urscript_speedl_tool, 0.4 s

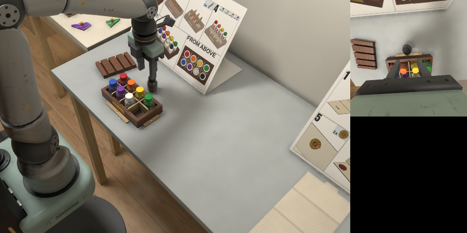R -78 721 793, -1 100 0, 68 0 -73, 46. Base. Camera 1624, 1 76 64, 100 -1 0

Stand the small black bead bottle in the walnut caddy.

speedl(in_tool([0.044, -0.008, 0.042, 0.00, 0.00, 0.00]), a=5)
rq_move(149)
set_base([0.000, 0.000, 0.000])
